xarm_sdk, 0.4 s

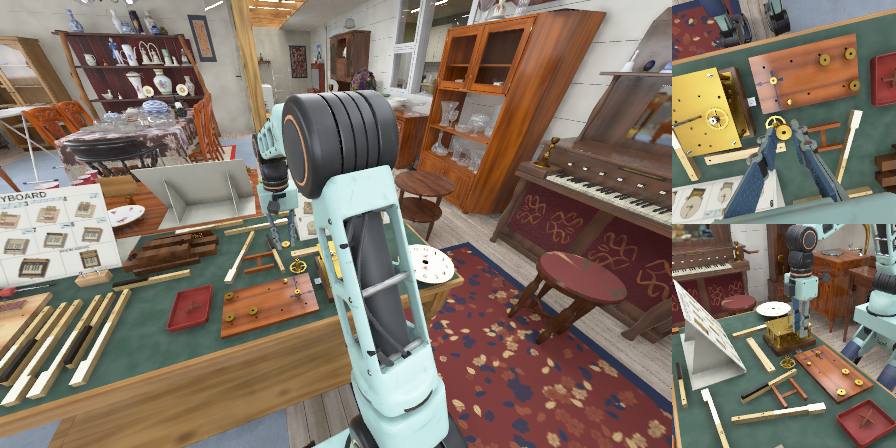R 547 52 166, 0 1 -100, 0 100 1, 25. Base. Camera 2 103 603, 76 -30 -58, -37 -93 0
arm.set_servo_cartesian([547.0, 52.5, 166.3, 179.7, -0.1, 179.9])
arm.set_gripper_position(152)
base.move(0.0, 0.0, 0.0)

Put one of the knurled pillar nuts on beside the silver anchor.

arm.set_servo_cartesian([560.8, -23.3, 176.4, 179.9, -0.1, 179.9])
arm.set_gripper_position(83)
base.move(-0.2, 0.0, 0.0)
